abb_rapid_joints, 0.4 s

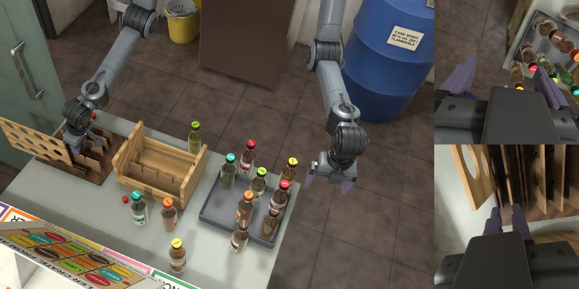R joints 15 12 11 57 12 -73 77, 467 -475 987, -3 -21 -98, -98 21 -1, 20. L joints 22 3 9 80 -1 -102 -8, 552 327 1164, 0 0 -100, 0 -100 0, 94. Torso joints 786. Base. Camera 1204 70 2134, -60 -6 -80, -18 98 6
T_ROB_R: MoveAbsJ [14.7,11.6,10.6,57.3,12.3,-72.6,77.1], vmax, fine, tool0;
T_ROB_R: g_MoveTo 20.2;
T_ROB_L: MoveAbsJ [22.2,3.4,8.5,79.6,-0.8,-102.0,-8.4], vmax, fine, tool0;
T_ROB_L: g_MoveTo 94.0;
Set_torso [786.1];
Set_base [0.0,0.0,0.0];

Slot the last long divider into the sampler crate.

T_ROB_R: MoveAbsJ [16.1,11.2,10.4,51.2,12.1,-68.6,77.6], vmax, fine, tool0;
